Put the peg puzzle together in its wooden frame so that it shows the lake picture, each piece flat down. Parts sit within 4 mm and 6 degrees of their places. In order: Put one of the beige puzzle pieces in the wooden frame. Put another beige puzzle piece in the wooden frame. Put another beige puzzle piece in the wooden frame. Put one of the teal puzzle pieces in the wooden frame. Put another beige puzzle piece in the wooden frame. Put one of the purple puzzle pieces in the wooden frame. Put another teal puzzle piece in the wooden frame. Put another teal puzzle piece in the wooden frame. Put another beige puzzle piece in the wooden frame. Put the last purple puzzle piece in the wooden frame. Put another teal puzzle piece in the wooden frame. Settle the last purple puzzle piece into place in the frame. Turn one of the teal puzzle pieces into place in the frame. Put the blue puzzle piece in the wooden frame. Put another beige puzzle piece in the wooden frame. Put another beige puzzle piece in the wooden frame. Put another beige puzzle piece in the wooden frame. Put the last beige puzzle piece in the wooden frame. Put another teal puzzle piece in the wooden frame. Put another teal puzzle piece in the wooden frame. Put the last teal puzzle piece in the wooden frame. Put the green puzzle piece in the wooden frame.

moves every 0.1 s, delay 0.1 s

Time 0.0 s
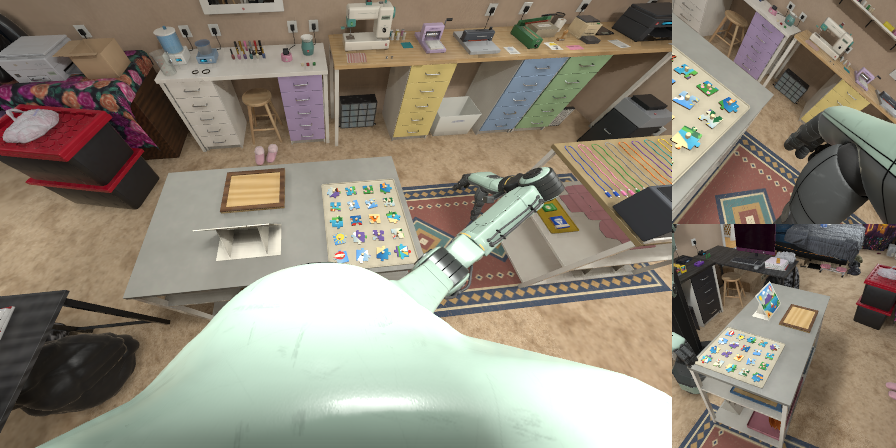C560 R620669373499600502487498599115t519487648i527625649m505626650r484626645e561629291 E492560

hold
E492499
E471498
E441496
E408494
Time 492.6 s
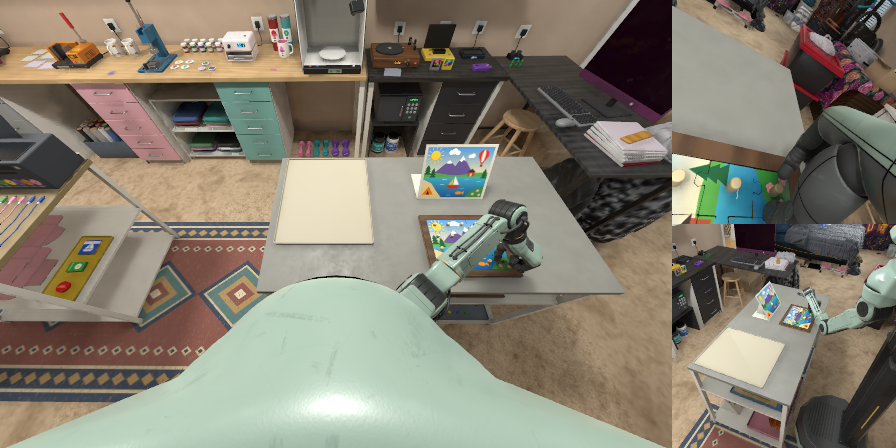C557 R648687326504600498589495455019t520528648i520579650m508553584r487548576e547642286 E500557

Rt500503500m499500503r500500503
Rt500506500m500500503
Rm500500502
Rt500504500m500500502
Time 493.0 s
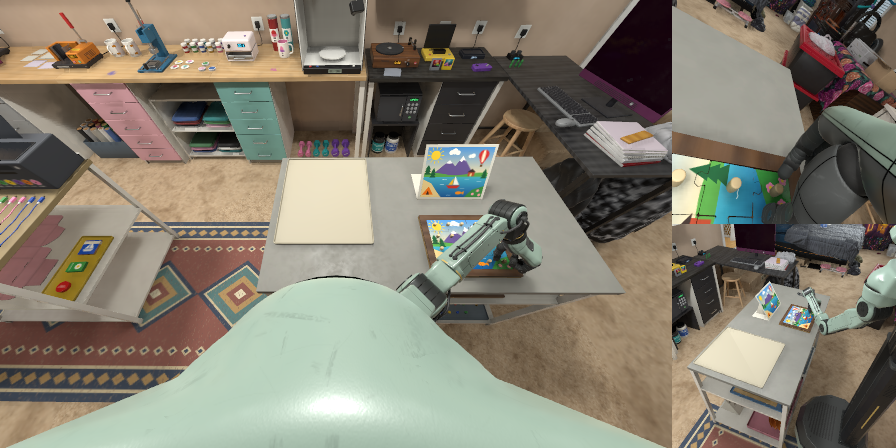C557 R648687326504600498589495455017t520530648i520580650m508553587r487548579e547642286 E500557

hold
hold
R499499500m500500501
R499496500
R499493500
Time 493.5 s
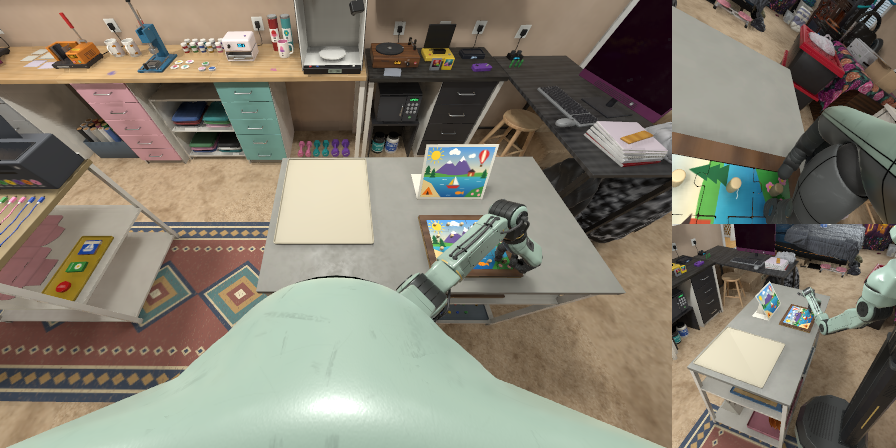C557 R648686326504600498589496455014t520533648i520579650m508553589r487548580e547642286 E500557

R499491500
R498489500
R498486500
R496481500499499499500
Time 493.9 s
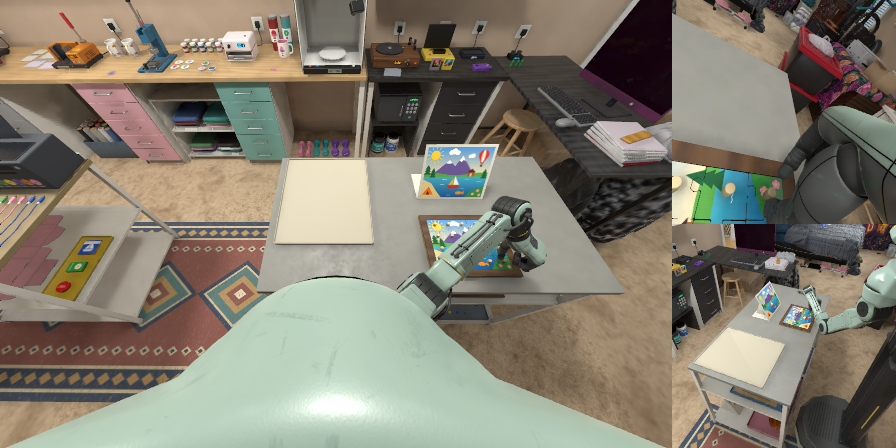C557 R647681326504600499589495455014t520533648i520579650m508553589r487548580e548641286 E500557

R492477500499497499500
R481477499499494499500
R466481499499492498500
R455487499499492498500
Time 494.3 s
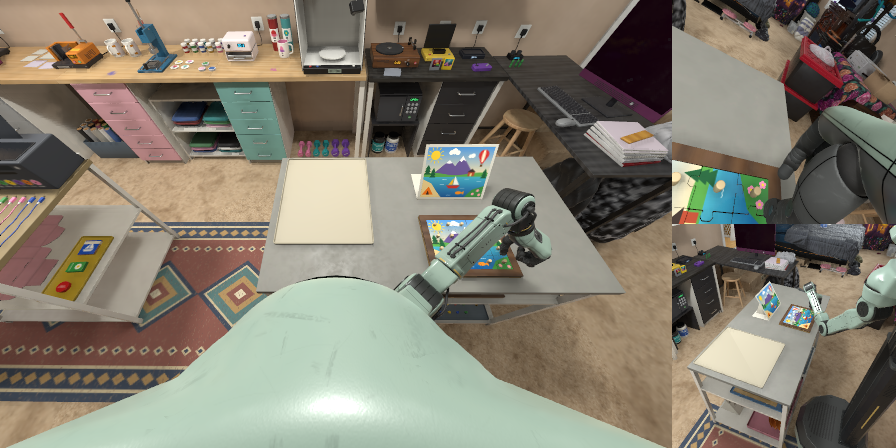C557 R640671325507600498592493462014t520533648i520579650m508553589r487548580e542646284 E500557

R451491500499492498500
R450493500499491499500
R450495499499491499500
R450497499499492498500
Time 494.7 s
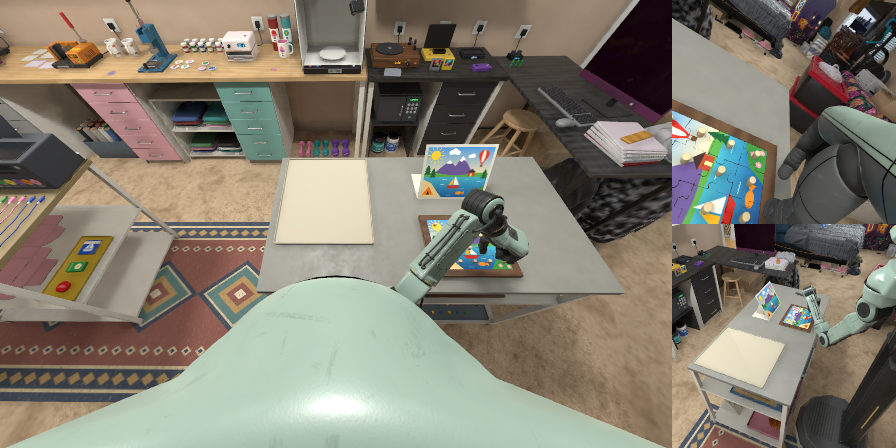C557 R619667325511599499596489475014t520533648i520579650m508553589r487548580e528655278 E500557

R449498499499492499500
R449498499499491499500
R450499499499492499500
R454500499499493499500
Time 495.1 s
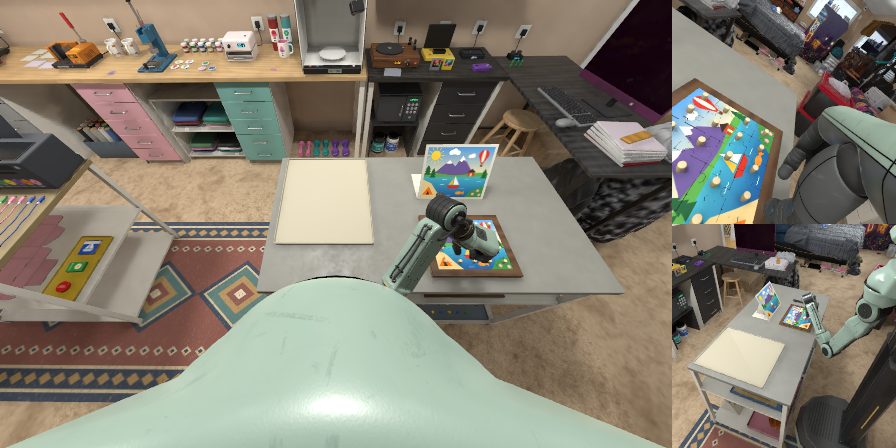C557 R599666324515599499598485487014t520533648i520579650m508553589r487548580e515661271 E500557

R461500500499494499500
R468501500499495500500
R475502500500496500500
R481502500500497500500
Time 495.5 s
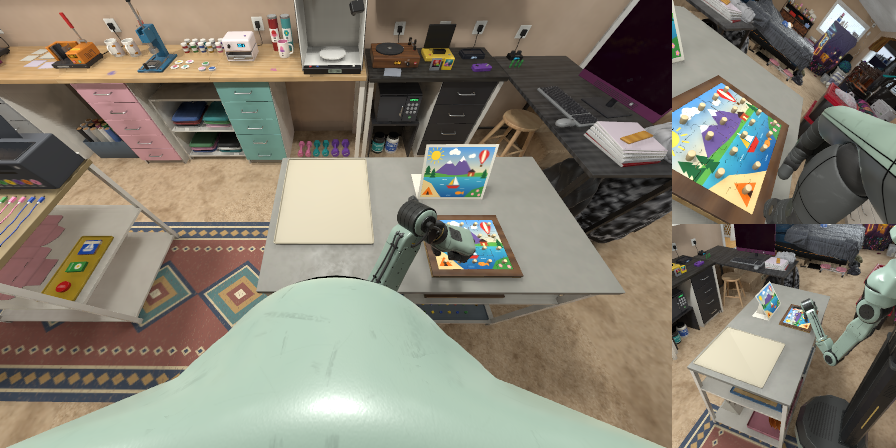C557 R585665324517599500598483494014t520533648i520579650m508553589r487548580e508663264 E500557

R485501501499497500500
R488502501
R490501500500499500500
R492501500500499500500
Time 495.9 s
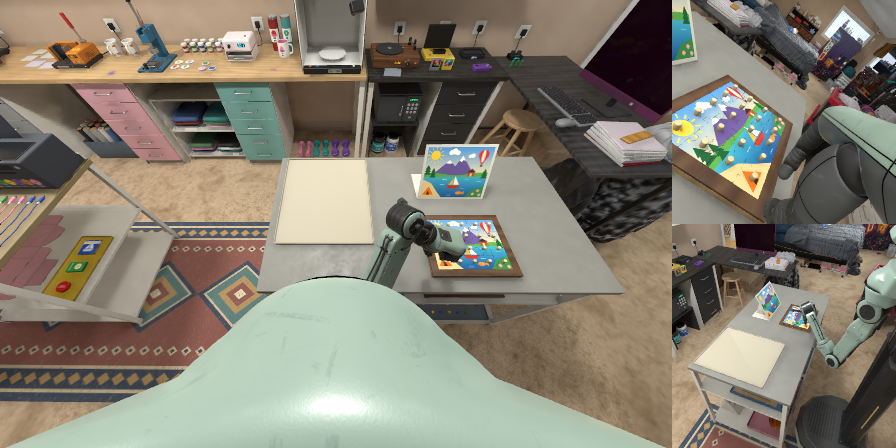C557 R580665324517598500598483498014t520533648i520579650m508553589r487548580e505664262 E500557

R493501500500499500500
R495501500
hold
hold
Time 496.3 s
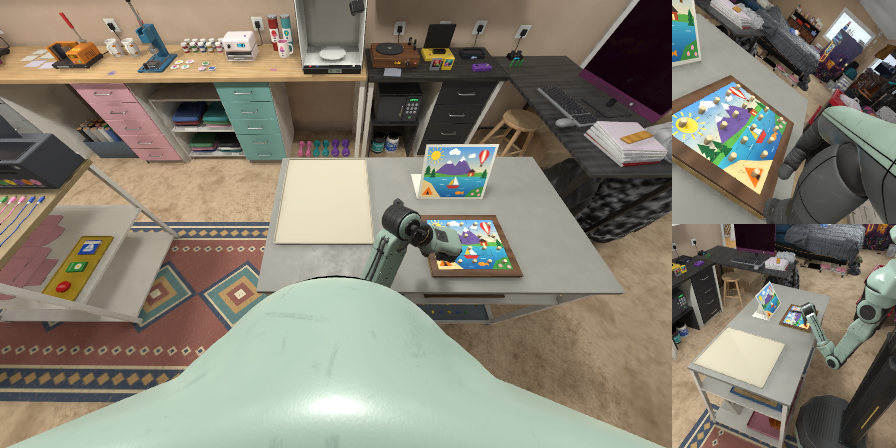C557 R578665324517599500599483498014t520533648i520579650m508553589r487548580e505664262 E500557

hold
hold
hold
hold
R499502501
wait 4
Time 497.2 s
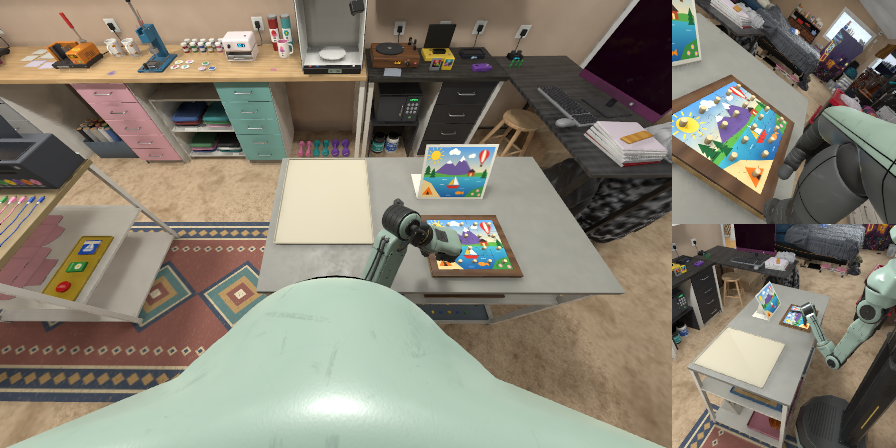C557 R578666324517599500599483498014t520533648i520579650m508553589r487548580e505664262 E500557

hold
hold
hold
hold
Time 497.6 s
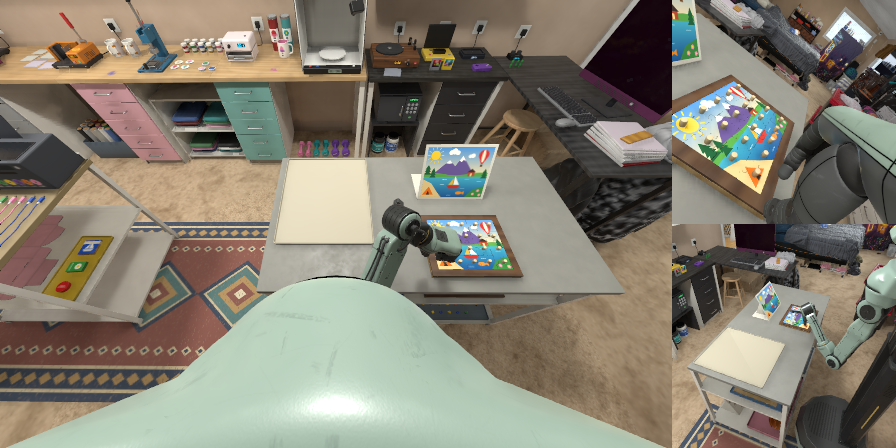C557 R578665324517599500599483498014t520533648i520579650m508553589r487548580e505664262 E500557

hold
hold
hold
hold
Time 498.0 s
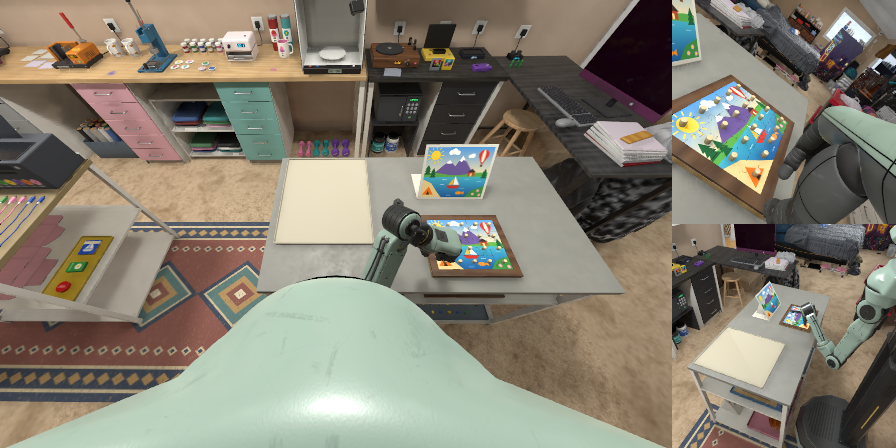C557 R578665324517599500599483498014t520533648i520579650m508553589r487548580e505664262 E500557

done
